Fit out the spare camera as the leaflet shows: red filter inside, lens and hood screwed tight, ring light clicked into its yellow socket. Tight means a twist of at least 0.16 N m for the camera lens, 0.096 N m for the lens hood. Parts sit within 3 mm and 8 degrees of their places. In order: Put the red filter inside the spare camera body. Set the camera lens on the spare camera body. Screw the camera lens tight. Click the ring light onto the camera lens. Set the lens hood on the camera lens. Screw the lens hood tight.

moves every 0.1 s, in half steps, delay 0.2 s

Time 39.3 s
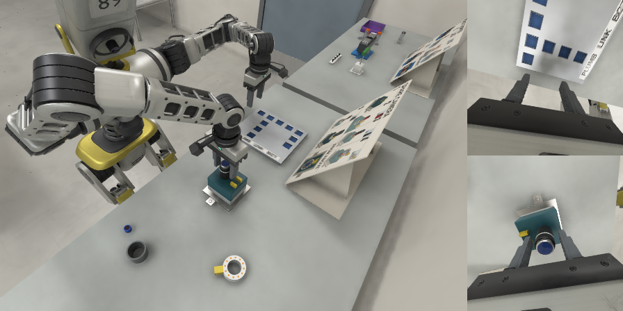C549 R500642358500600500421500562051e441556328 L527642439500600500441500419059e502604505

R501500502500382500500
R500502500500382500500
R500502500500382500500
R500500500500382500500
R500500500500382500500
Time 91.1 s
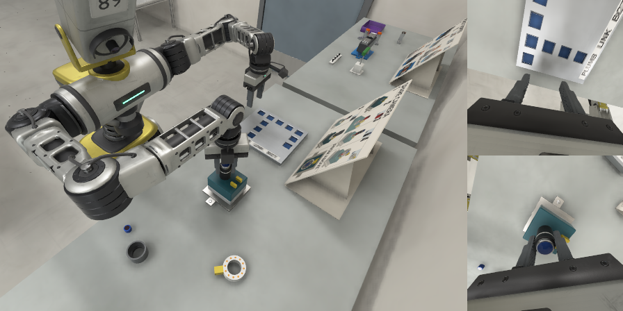C549 R500643358501600500600499509033e447590308 L527642439500600500441500419059e502604505

R500500500500522500500
R500500500500496500500
hold
hold
hold
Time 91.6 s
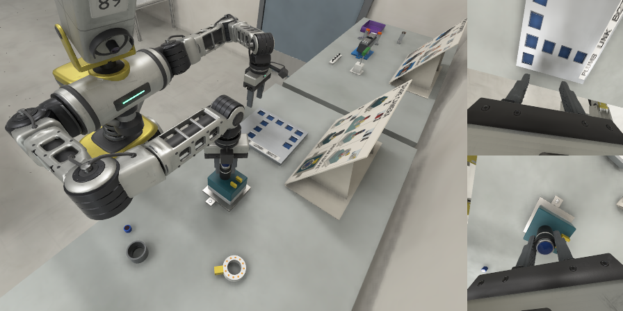C549 R500643358501600500600499506033e447589308 L527642439500600500441500419059e502604505

hold
R500500500500496500518
hold
hold
R500500500500500500500
hold
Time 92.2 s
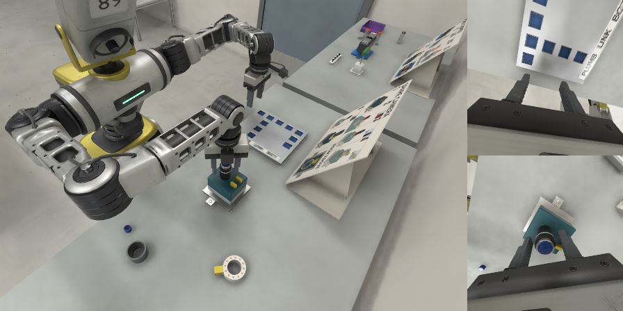C549 R500643358500600500600499507051e447590308 L527642439500600500441500419059e502604505

hold
R500478500500512500503
R498456501500524500504
R499446498500528500500
R501446489500528500503
R503454474500530500500
R505466459500532500500
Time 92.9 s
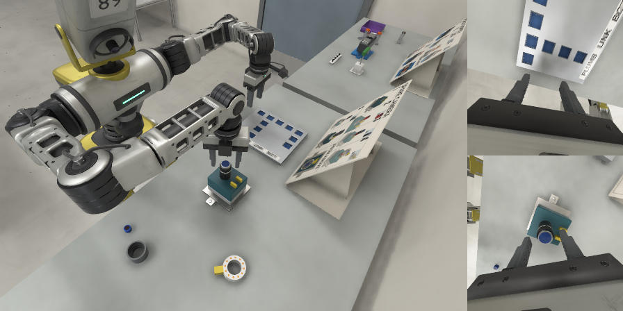C549 R500634357501600500600499490058e446586309 L527642439500600500441500419059e502604505

R506482446500534500500
R506496438500536500505
R506506432500536500500
R508512429500536500503
R508514431500536500500
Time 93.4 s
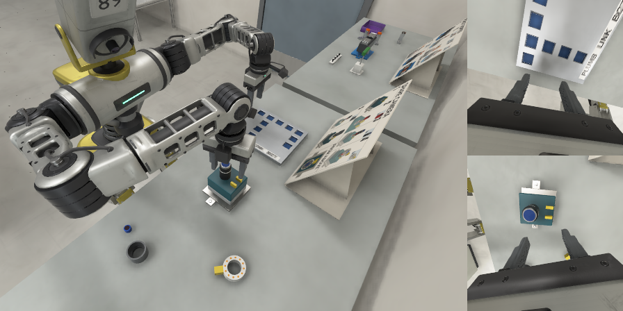C549 R501628344501600500591499459063e441582305 L527642439500600500441500419059e502604505

R508516431498536501503
R508516429498536501500
R506516430500536500503
R506518430500536500500
R507524434500536500503
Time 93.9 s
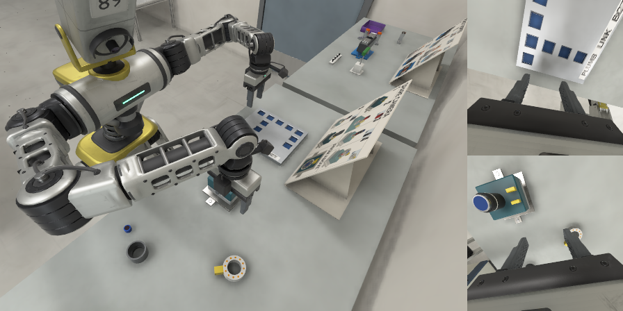C549 R503632325500600500572500431072e437585300 L527642439500600500441500419059e502604505

R506532440500536500500
R506540446500534500500
R506544453498534499500
R503546458498534501505
R502548462500532500500
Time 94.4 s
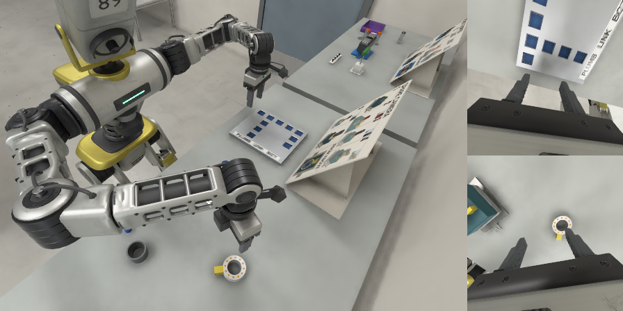C549 R505640308500600500545500411075e434589297 L527642439500600500441500419059e502604505

R503548464500530500500
R503544466499528498500
R502540470499524498500
R501524481500514500500
R500508494500504500503
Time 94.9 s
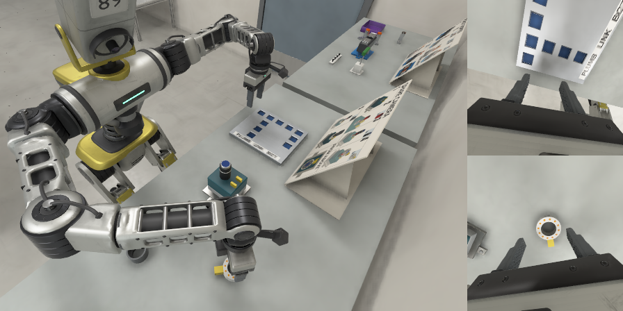C549 R506652299500600500519500402080e434596295 L527642439500600500441500419059e502604505

hold
hold
hold
hold
R500510500500500500495
R502524501500500500491
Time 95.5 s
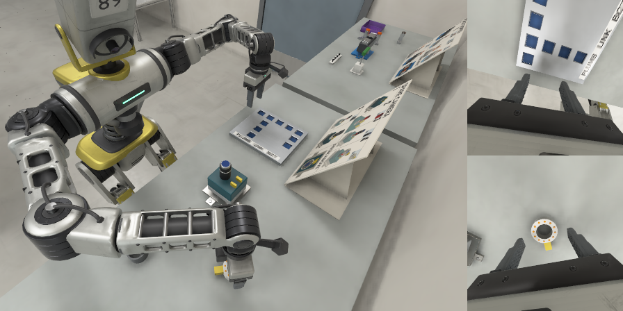C549 R506655296501600500513500401083e434597295 L527642439500600500441500419059e502604505

R502530501
R502530501501500502496
R502530501
R501528502
R498518501
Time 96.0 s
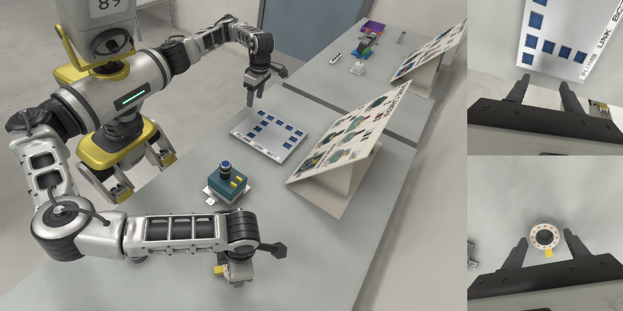C549 R507661296500600500513500401070e435600295 L527642439500600500441500419059e502604505

R500506500
hold
R500498500500500500460
R500498500500500500460
R500500500500500500460
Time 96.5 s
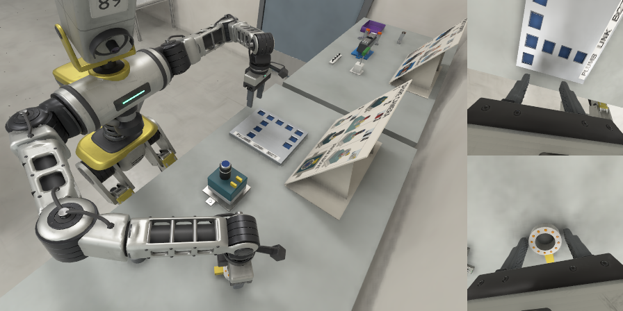C549 R507665297500600500513500401070e435602295 L527642439500600500441500419059e502604505

R500500500500500500490
R500500500500500500490
R500500500500500500490
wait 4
R501486502500490500500e501482502
R499472504500478500500e498478501
R500464506500474500500
R500466506500474500500
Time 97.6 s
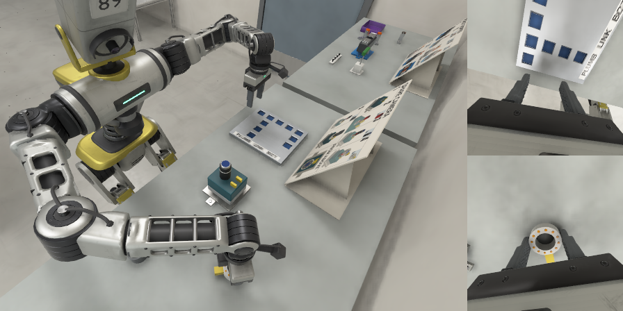C549 R507663297500600500518500402057e435600296 L527642439500600500441500419059e502604505

R498466507500472500500
R498464509500470500500
R499462511500470500500
R500464515500470500500
R498464517500470500500
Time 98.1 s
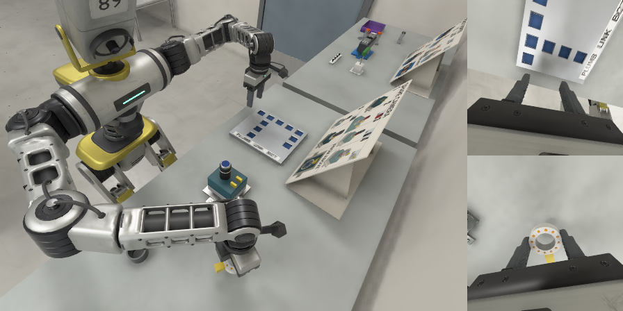C549 R506653299500600500544500410057e434596295 L527642439500600500441500419059e502604505

R499466519500468500500
R498468523500466500500
R497472528500466500500
R496472530501468502500
R494472533501466502500
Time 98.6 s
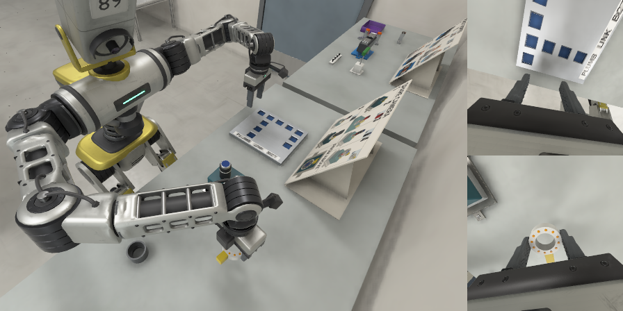C549 R506644304501600499569499428057e434592296 L527642439500600500441500419059e502604504

R495474535500466500500
R495476536500466500500
R497476536502464499500
R495476536502464499500
R496476538500466500500
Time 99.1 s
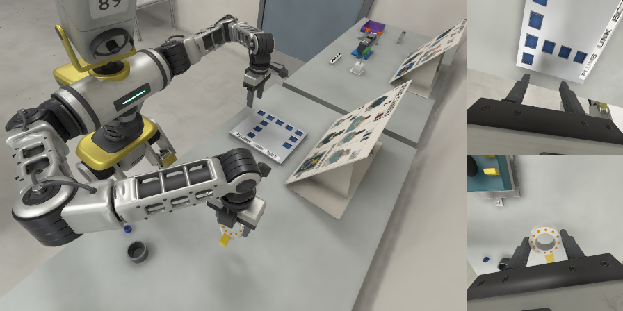C549 R504636314500600500589500454057e434588297 L527642439500600500441500419059e502604505

R496476538500466500500
R497478540500464500500
R497480540500464500500
R497482540500464500500
R494482539500466500500
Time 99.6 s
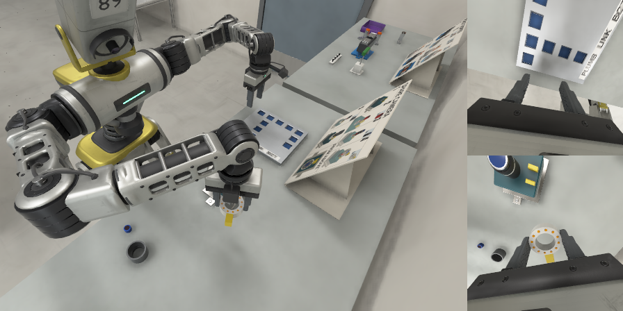C549 R503631323501600500599499483057e436586299 L527642439500600500441500419059e502604505

R495484541500466500500
R495488541501466502500
R497492540501466502500
R497494540500466500500
R497498540500468500500
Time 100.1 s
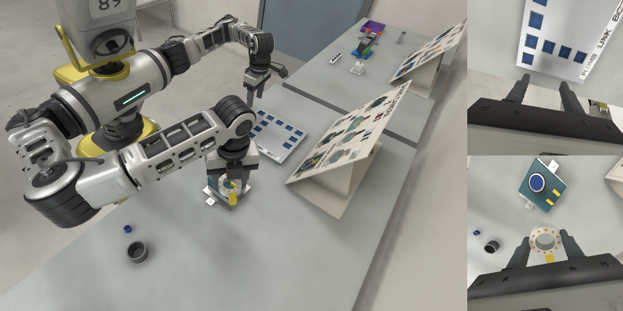C549 R502626335500600500598500520057e439584302 L527642439500600500441500419059e502604504

R497500540500468500500
R496502538500468500500
R496502538502468499500e511498511
R495504536502470499500e511498511
R495506535500472500500e509496512
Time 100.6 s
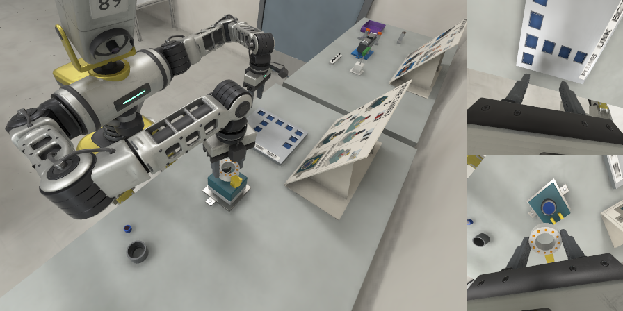C549 R501626346500600500587500549057e442584306 L527642439500600500441500419059e502604505

R497508534500472500500e512500513
R498510532500472500500e514506513
R497516528500474500500
R498520521500478500500
R497514511500486500500
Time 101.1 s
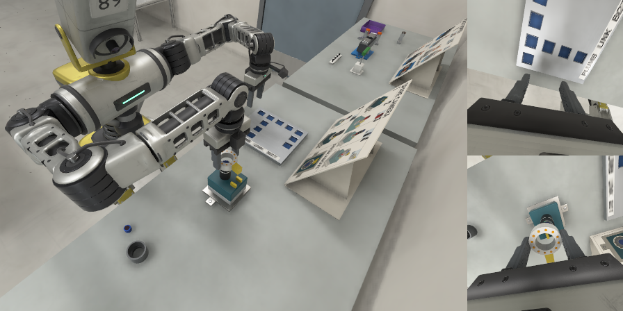C549 R500628356500600500570500571057e445584309 L527642439500600500441500419059e502604505

hold
R500500500
hold
hold
R500504500
R500510500
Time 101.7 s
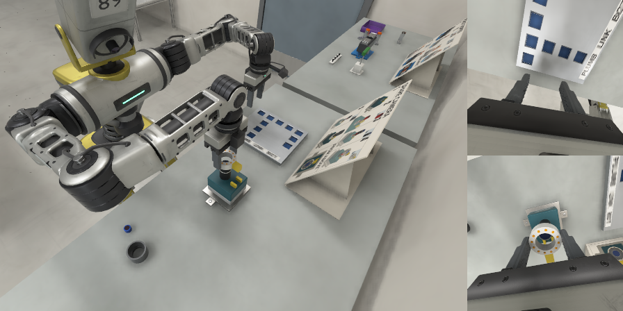C549 R500631358500600500564500577057e447585310 L527642439500600500441500419059e502604505

R500512500
R500512500
R500510500
R502510499
R502510499
